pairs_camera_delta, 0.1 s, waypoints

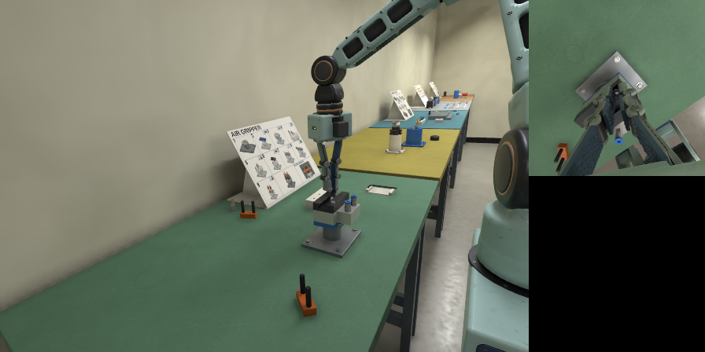R 175 19 752, 8 95 29, 89 -20 41, 9. Base. Camera 400, -8 -95 -30

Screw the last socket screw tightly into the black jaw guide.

position x=-1 y=+0 z=+0 rotation rx=+3.2 ry=+37.9 rz=+11.6 grip=-9
